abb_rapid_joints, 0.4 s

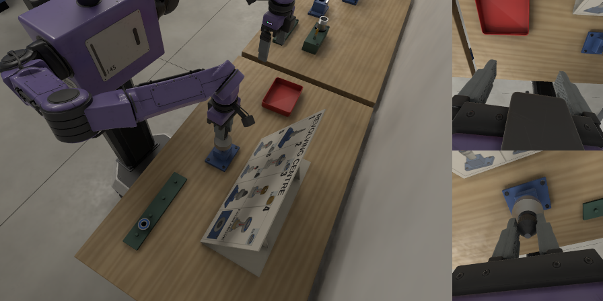R joints 106 12 78 80 -42 -101 -85, 516 12 146, 1 0 -100, 3 -100 0, 29. L joints 164 -1 -7 96 27 -81 15, 496 284 274, 0 0 -100, 0 -100 0, 94. Torso joints 751. Base. Camera 790 -373 809, -29 43 -85, 80 60 3
T_ROB_R: MoveAbsJ [106.0,12.1,77.5,80.1,-41.9,-101.5,-84.9], vmax, fine, tool0;
T_ROB_R: g_MoveTo 29.1;
T_ROB_L: MoveAbsJ [164.5,-1.4,-7.0,96.3,26.6,-81.0,15.4], vmax, fine, tool0;
T_ROB_L: g_MoveTo 94.0;
Set_torso [751.2];
Set_base [0.0,0.0,0.0];

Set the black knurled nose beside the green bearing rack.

T_ROB_R: MoveAbsJ [101.9,13.0,83.2,80.1,-44.2,-106.2,-110.9], vmax, fine, tool0;
T_ROB_R: g_MoveTo 0.0;
T_ROB_L: MoveAbsJ [164.6,-1.3,-7.0,96.3,26.6,-81.1,15.5], vmax, fine, tool0;
Set_torso [750.3];
Set_base [0.2,0.0,0.0];
